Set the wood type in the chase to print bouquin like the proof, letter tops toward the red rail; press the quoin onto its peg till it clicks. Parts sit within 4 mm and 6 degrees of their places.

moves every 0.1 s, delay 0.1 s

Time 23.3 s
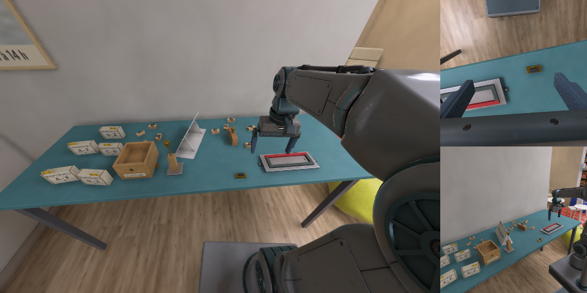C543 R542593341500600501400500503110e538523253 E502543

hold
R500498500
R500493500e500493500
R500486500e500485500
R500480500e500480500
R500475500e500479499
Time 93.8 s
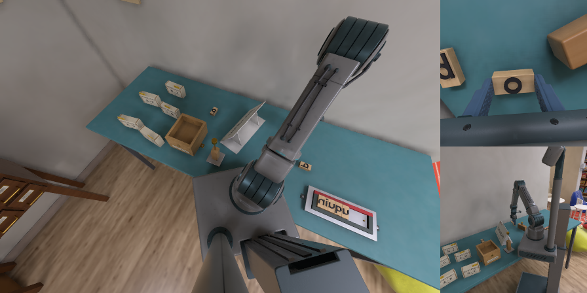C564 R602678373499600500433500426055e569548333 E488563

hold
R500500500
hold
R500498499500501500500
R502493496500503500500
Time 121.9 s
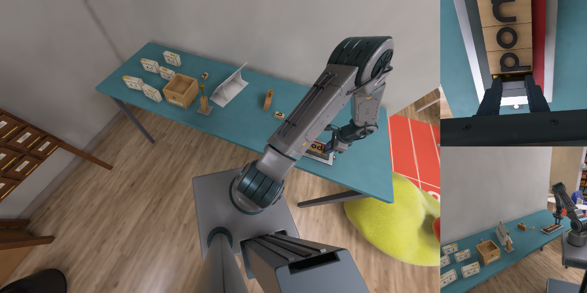C564 R640680333501600500541500591031e579556333 E488563

R499509502
R500507502
hold
R500503503
R499500503
R499498503
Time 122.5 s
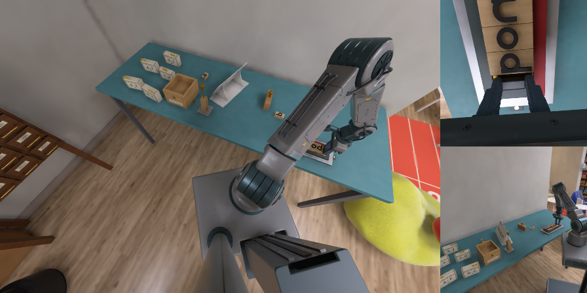C563 R640681333501600500541500591031e580557333 E488563

hold
R499497502
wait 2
R499497503500500500525
hold
R500498501
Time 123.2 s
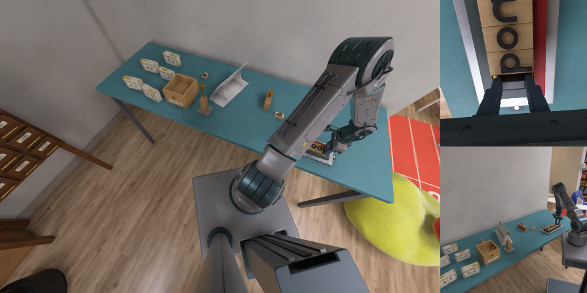C564 R639681333501600500541500591043e579556333 E488563

hold
R501499498
R500494499
R498484500
R494470502
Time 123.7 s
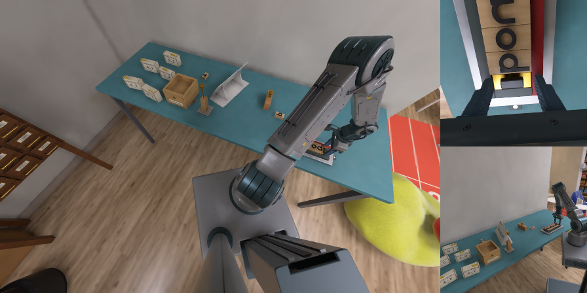C564 R639679333501600500541500591056e579556332 E488563

R484457506500500500520
R472449512
R460447519
R453448522
R453454521
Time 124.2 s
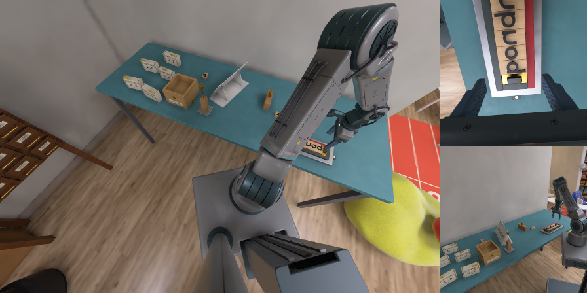C564 R628656338501600500541499591076e561540328 E488563

R458461518
R470473513
R483486508
R493495504
hold
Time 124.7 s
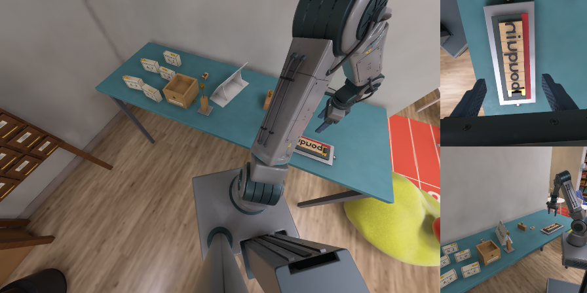C564 R610639346501600500541499591076e543529320 E488563

hold
hold
hold
hold
hold
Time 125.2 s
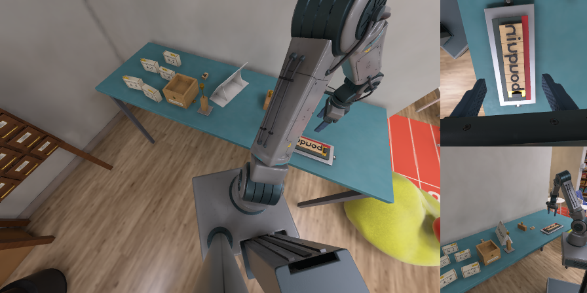C564 R609638347501600500541500591076e542529320 E488563

hold
hold
hold
hold
hold
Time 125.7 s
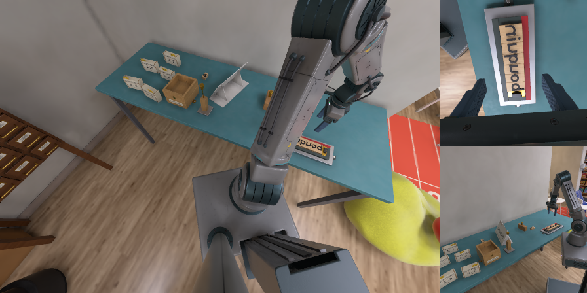C564 R609638347501600500541500591076e542529320 E488563

done
